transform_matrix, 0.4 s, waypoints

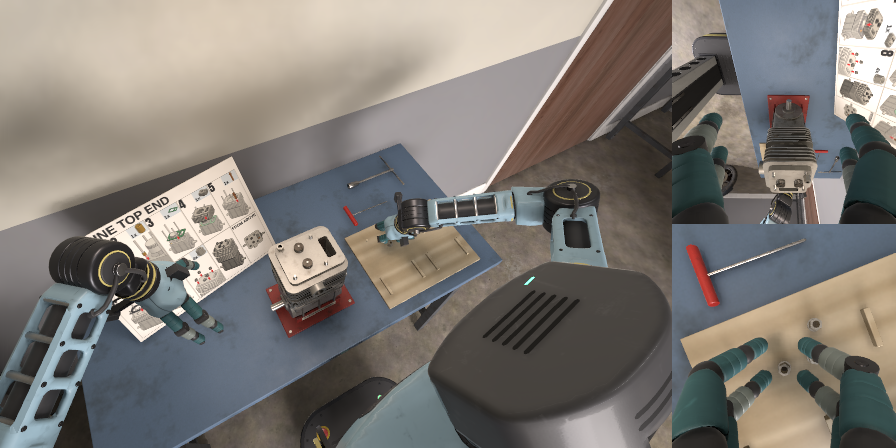R 482 -269 42, 31 -12 -94, -35 -94 0, 27, tips 19 -23 131, 19 21 131, -19 21 131, -19 -20 131. L 418 257 302, 0 -31 -95, 100 1 0, 112, tips 19 66 131, 19 -66 131, -19 -66 131, -19 66 131. Base. Camera 117 174 923, 45 -30 -84, -48 -88 6
right matrix: 0.881 -0.354 0.315 0.482 -0.335 -0.935 -0.115 -0.269 0.335 -0.004 -0.942 0.042; gripper: 0.027; thumb: 0.019 -0.023 0.131; index: 0.019 0.021 0.131; middle: -0.019 0.021 0.131; ring: -0.019 -0.020 0.131
left matrix: -0.010 1.000 0.000 0.418 0.951 0.009 -0.308 0.257 -0.308 -0.003 -0.951 0.302; gripper: 0.112; thumb: 0.019 0.066 0.131; index: 0.019 -0.066 0.131; middle: -0.019 -0.066 0.131; ring: -0.019 0.066 0.131
base: 0.000 0.000 0.000

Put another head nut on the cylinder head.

right matrix: 0.825 -0.479 0.300 0.483 -0.448 -0.878 -0.168 -0.271 0.344 0.004 -0.939 0.023; gripper: 0.020; thumb: 0.019 -0.019 0.131; index: 0.019 0.017 0.130; middle: -0.019 0.018 0.130; ring: -0.019 -0.017 0.130
left index: 0.019 -0.065 0.131
